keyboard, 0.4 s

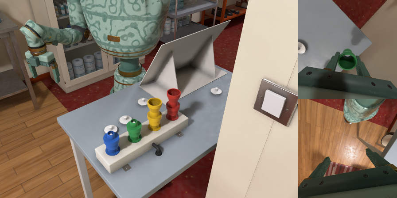R -453 591 960, 0 100 0, 94 0 -35, 110. L 486 606 918, 0 100 0, 93 0 -38, 47. Base. Camera 675, 0 60 80, 100 1 0

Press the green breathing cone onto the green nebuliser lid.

L> a8 r11 s5 x9
